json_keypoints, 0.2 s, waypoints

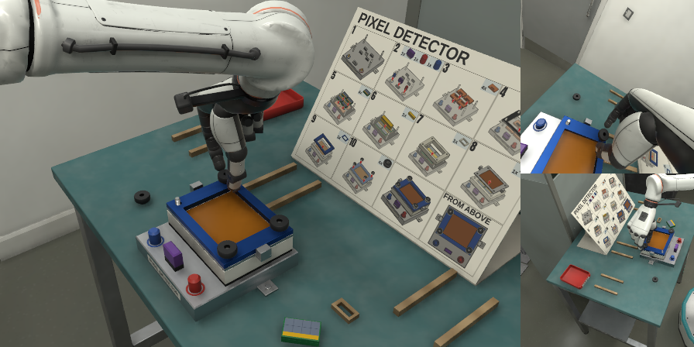R 577 -11 96, 0 0 -100, 42 91 0, 21, tips 21 38 176, 21 97 178, 9 63 95, -14 59 84, -30 57 77. Base. Camera 68 -517 611, 61 52 -59, 64 -77 -2
{"arm": {"points": [577.2, -10.8, 215.6, 568.7, -29.4, 95.6, 585.9, 7.3, 95.5], "thumb": [21.3, 37.9, 176.2], "index": [21.5, 96.6, 177.6], "middle": [9.4, 62.8, 95.4], "ring": [-14.1, 59.2, 83.9], "little": [-30.5, 57.3, 77.0]}, "base": [0.0, 0.0, 0.000]}

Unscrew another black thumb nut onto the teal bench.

{"arm": {"points": [577.9, -10.9, 215.6, 568.9, -29.6, 95.7, 587.1, 7.2, 95.6], "thumb": [21.4, 36.5, 176.2], "index": [21.3, 97.1, 177.5], "middle": [8.8, 63.1, 101.7], "ring": [-14.1, 57.1, 91.8], "little": [-29.7, 55.6, 82.9]}, "base": [0.2, 0.0, 0.000]}
